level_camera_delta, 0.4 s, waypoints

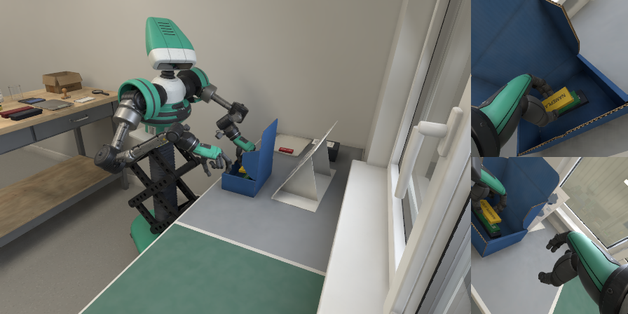R -48 543 987, 26 96 0, 96 -26 1, 56, tips 14 12 124, 23 82 125, 7 82 126, -10 40 66, -21 39 60. L 73 628 1208, 9 100 -2, -91 8 41, 31, tips 15 -23 124, 23 -70 125, 7 -70 125, -10 -43 56, -22 -42 50. Base. Camera 710, 2 44 90, 100 -3 0

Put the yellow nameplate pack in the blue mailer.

R500500501500500500501t500500500i500500500m500500500r499500500l501500500 L510537498499500500485t501488497i499506499m500505499r500500500l500500500 B500500500
